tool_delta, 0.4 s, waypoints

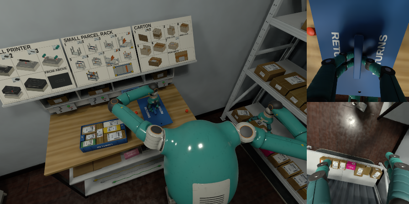R 716 1013 648, 0 100 0, -59 0 80, 126, tips 0 -75 146, 12 74 147, -12 74 147. L -31 1020 845, -2 100 -1, 95 2 33, 12, tips 0 15 145, 12 -14 146, -12 -14 146. Base. Camera 1084, -2 74 67, 100 3 0

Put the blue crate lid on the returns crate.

R500500500i500500500m500500500 L466439440500499461488t500474486i500520491m500521491 B500500500
